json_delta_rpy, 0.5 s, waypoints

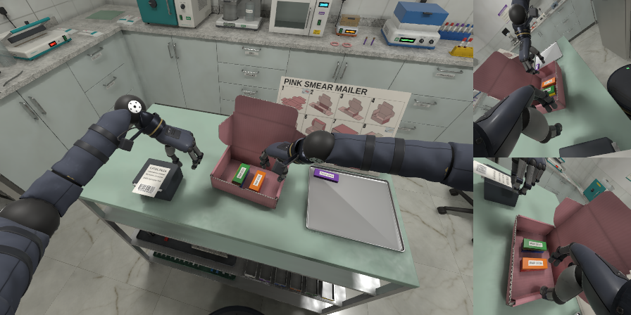R 538 -114 979, 1 0 -100, 83 56 0, 50, tips 15 14 124, 23 79 126, 6 79 125, -10 40 66, -21 39 59. L 552 158 999, -1 -5 -100, 7 100 -5, 30, tips 15 -24 124, 24 -69 125, 6 -69 125, -10 -40 66, -21 -39 59. Base. Head 0 49. Camera 128 0 1515, 66 0 -75, 0 -100 0

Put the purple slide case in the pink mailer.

{"right": {"position": {"x": -26.6, "y": -93.7, "z": -12.0}, "rotation": {"roll": 0.0, "pitch": 0.1, "yaw": -29.5}, "thumb": {"thumb_x": 0.1, "thumb_y": 0.4, "thumb_z": 0.0}, "index": {"index_x": 0.0, "index_y": -0.3, "index_z": -0.3}, "middle": {"middle_x": 0.0, "middle_y": -0.6, "middle_z": 0.0}, "ring": {"ring_x": -0.1, "ring_y": 0.4, "ring_z": -0.1}, "little": {"little_x": -0.1, "little_y": 0.2, "little_z": -0.4}}, "left": {"position": {"x": 0.0, "y": -0.2, "z": 0.1}, "rotation": {"roll": 0.1, "pitch": 0.0, "yaw": 0.0}, "grip": 0.32, "thumb": {"thumb_x": -0.5, "thumb_y": 0.4, "thumb_z": 0.4}, "ring": {"ring_x": -0.1, "ring_y": 0.1, "ring_z": -0.2}, "little": {"little_x": -0.1, "little_y": -0.5, "little_z": -0.6}}, "head": {"pan": 0.1, "tilt": -0.1}}
